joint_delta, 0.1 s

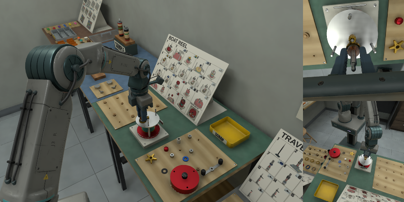R joints -59 40 -14 85 11 57 30, 432 441 108, -1 0 -100, 21 -98 0, 23. Torso joints 481. Camera 266 -257 731, 23 76 -61, 94 -33 -5

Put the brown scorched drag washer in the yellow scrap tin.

R499493499495498512502491
